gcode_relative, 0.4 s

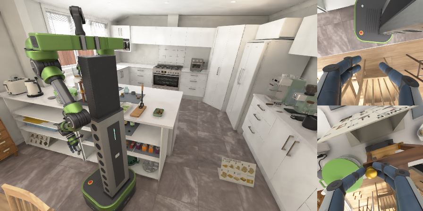R 759 -363 1226, 0 0 -100, -100 -7 0, 19, tips 0 -19 144, 12 14 145, -12 21 147. L 37 219 840, 0 0 -100, -100 0 0, 40, tips 0 29 145, 12 -28 146, -12 -28 146. Base. Camera -915 584 1675, 44 -78 -44, -86 -51 4

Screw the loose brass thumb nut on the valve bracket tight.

T1 G91 G1 X0.2 Y-1.2 Z-0.8 A0.1 B0.1 C47.0 S33.0
T1 M100 (thumb) 0.0 -7.6 1.3
T1 M100 (index) 0.0 7.7 0.7
T1 M100 (middle) 0.0 3.5 -0.1
T2 G91 G1 X0.1 Y-0.3 Z0.1 A0.0 B0.0 C0.0 S39.9
